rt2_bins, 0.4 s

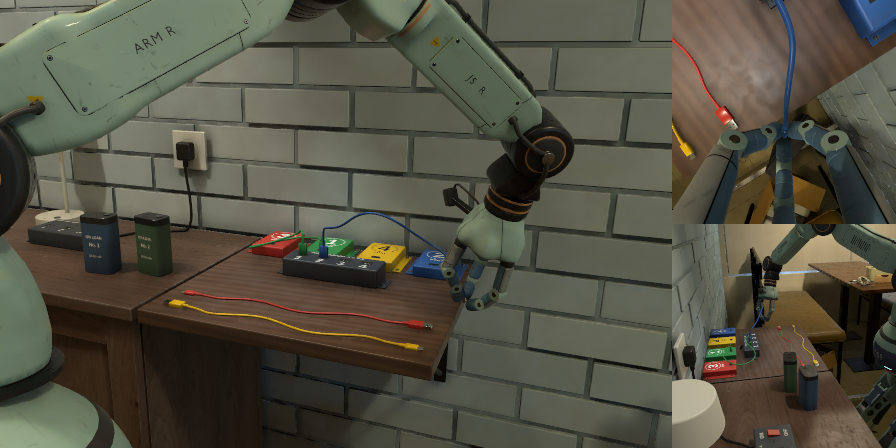R 403 -416 840, 24 28 -93, 36 -91 -18, 8, tips 0 -9 147, 9 6 147, -14 8 147. Base. Camera -418 -411 1159, 94 22 -26, 23 -97 1

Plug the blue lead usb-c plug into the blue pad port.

0 118 126 130 132 124 129 255 128 133 126 122 124 124 130 127 126 128 128 128
